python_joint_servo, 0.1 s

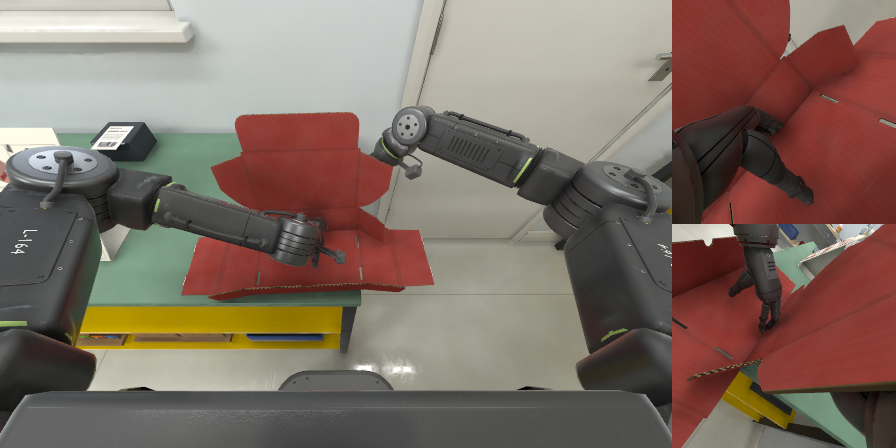R joints 77 33 -84 84 101 -64 -44, 537 -68 850, -1 -9 -100, 2 100 -9, 81, tips 15 24 105, 24 121 82, 4 129 86, -15 122 82, -32 104 71. L joints 84 30 -114 123 31 -73 100, 435 40 785, 0 0 -100, -99 17 0, 81, tips 13 11 103, 18 -89 104, 3 -90 105, -10 -90 102, -24 -88 86. Torso joints 648. Base. Head 0 54. Camera 127 0 1308, 58 0 -81, 0 -100 0
right.servo_j([1.350, 0.578, -1.463, 1.462, 1.761, -1.115, -0.764])
right.gripper.move(0.081)
right.move_thumb(0.015, 0.024, 0.105)
right.move_index(0.024, 0.121, 0.082)
right.move_middle(0.004, 0.129, 0.086)
right.move_ring(-0.015, 0.122, 0.082)
right.move_little(-0.032, 0.104, 0.071)
left.servo_j([1.473, 0.525, -1.996, 2.146, 0.544, -1.274, 1.748])
left.gripper.move(0.081)
left.move_thumb(0.013, 0.011, 0.103)
left.move_index(0.018, -0.089, 0.104)
left.move_middle(0.003, -0.090, 0.105)
left.move_ring(-0.010, -0.090, 0.102)
left.move_little(-0.024, -0.088, 0.086)
torso.move(0.648)
base.move(0.000, 0.000, 0.000)
head.move(-0.001, 0.949)

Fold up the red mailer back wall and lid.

right.servo_j([1.270, 0.553, -1.414, 1.348, 1.808, -1.039, -0.871])
right.move_index(0.023, 0.123, 0.078)
right.move_middle(0.004, 0.128, 0.087)
left.move_thumb(0.013, 0.010, 0.103)
left.move_ring(-0.011, -0.090, 0.102)
head.move(-0.003, 0.948)
